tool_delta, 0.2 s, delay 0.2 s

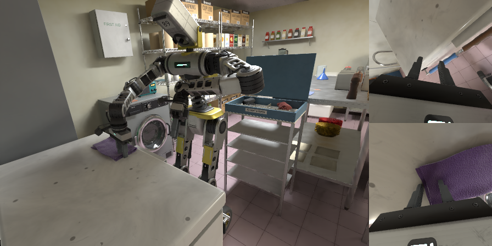R -311 401 746, -10 99 9, -73 -13 67, 38. L -63 306 701, -23 82 -53, 9 56 82, 40. Base. Camera 1266, -2 34 94, 100 6 0

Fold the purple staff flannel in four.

R500506504494500501493 L500500500 B500500500
